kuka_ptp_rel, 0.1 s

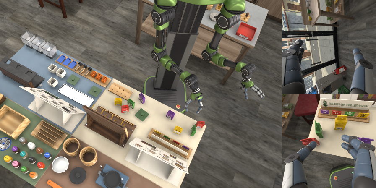R joints -40 1 103 -2 -47 128, 537 64 970, 66 -15 -74, -23 -97 -1, 65, tips 0 -42 145, 12 40 147, -12 41 147. L joints 40 -6 127 0 -100 0, 443 523 1060, 67 56 -50, -38 -32 -87, 126, tips 0 75 145, 12 -74 147, -12 -74 147. Torso joints 726. Base. Camera 1331 -444 2602, -49 6 -87, -1 100 8

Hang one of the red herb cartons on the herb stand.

R: PTP_REL {A1 -1.38, A2 2.35, A3 -3.82, A4 -0.76, A5 0.81, A6 1.40}
R: GRIP(65.3)
